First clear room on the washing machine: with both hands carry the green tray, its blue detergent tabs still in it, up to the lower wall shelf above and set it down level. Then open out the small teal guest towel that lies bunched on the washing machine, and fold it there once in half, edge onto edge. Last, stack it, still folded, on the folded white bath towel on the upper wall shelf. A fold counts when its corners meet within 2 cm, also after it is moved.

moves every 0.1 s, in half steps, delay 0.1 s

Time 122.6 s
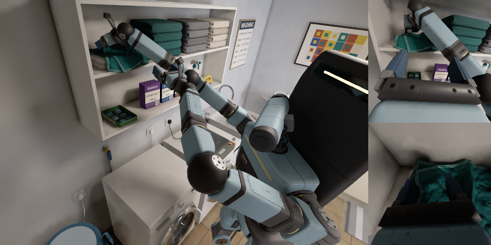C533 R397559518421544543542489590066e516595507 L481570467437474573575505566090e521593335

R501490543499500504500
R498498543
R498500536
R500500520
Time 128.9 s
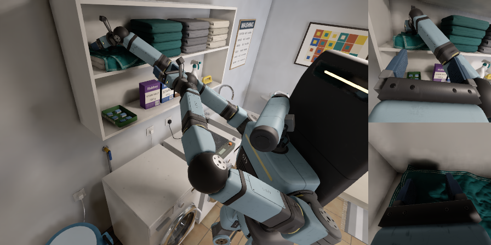C533 R388564524419541541540487591065e512594492 L481570467437474573575505566090e521593335

R512504494498500496500e509506546
R513502492e506504536
R511502491501498496500e507504525
R506502495
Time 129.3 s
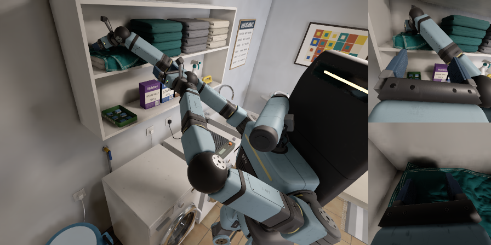C533 R390564523419542541540488591065e514596502 L481570468437474573575505566090e521593335

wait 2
R501500498
hold
R497498500
R495498504502500501500
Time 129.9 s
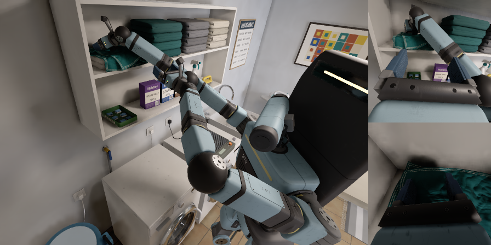C533 R391564523419543541539487591065e514595503 L481570468437474573575505566090e521593335

R491498506
R486502509500500503500
R485502507502498504500
R490502507
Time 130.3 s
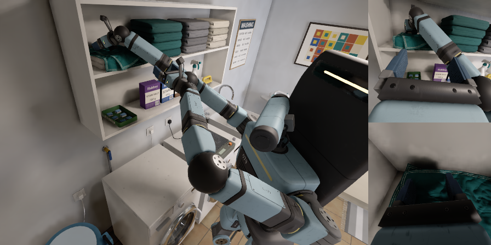C533 R389563524419542541539487591066e513595497 L481570467437474573575505566090e521593335

hold
hold
R498502503
hold
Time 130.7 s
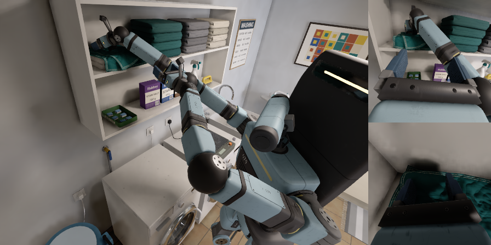C533 R388563524418540540539487591066e512594494 L481570467437474573575505566090e521593335

hold
R499502502
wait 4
R504494498500502503500
R514488495499504504500
